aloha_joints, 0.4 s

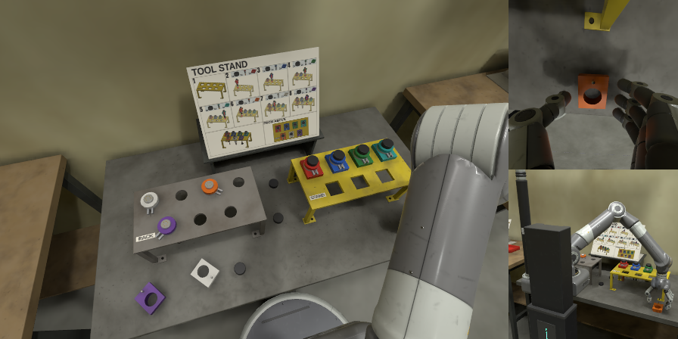R joints 27 54 -43 102 37 53 -21, 341 -473 52, 0 0 -100, 2 -100 0, 79, tips 0 -52 176, 30 50 178, 0 50 178, -30 50 178. Torso joints 758. Base. Camera 222 151 839, 52 -14 -84, -27 -96 0
[0.470, 0.946, -0.750, 1.778, 0.644, 0.926, -0.370, 0.52, 0.000, -0.052, 0.176, 0.030, 0.050, 0.178, 0.000, 0.050, 0.178, -0.030, 0.050, 0.178, 0.758, 0.000, 0.000, 0.000]

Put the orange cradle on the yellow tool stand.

[0.474, 0.984, -0.743, 1.770, 0.692, 0.908, -0.393, 0.52, 0.000, -0.053, 0.176, 0.030, 0.050, 0.178, 0.000, 0.050, 0.178, -0.030, 0.050, 0.178, 0.758, 0.000, 0.000, 0.000]
